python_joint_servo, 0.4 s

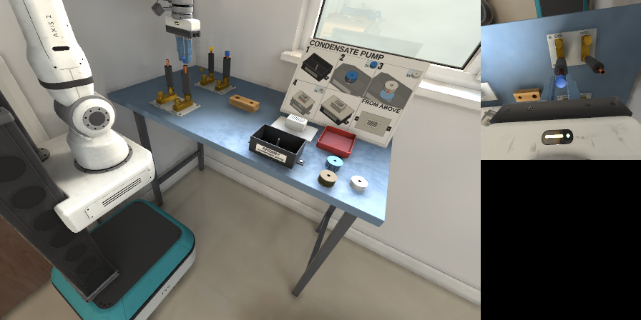R joints 5 -6 117 0 69 -5, 414 -32 987, 0 0 -100, 0 100 0, 21. Torso joints 335. Camera -177 -624 1222, 67 36 -64, 54 -84 9
arm.servo_j([0.089, -0.103, 2.038, -0.002, 1.209, -0.086])
arm.gripper.move(0.021)
torso.move(0.335)

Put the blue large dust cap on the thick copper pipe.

arm.servo_j([0.088, -0.104, 2.054, -0.002, 1.194, -0.086])
arm.gripper.move(0.019)
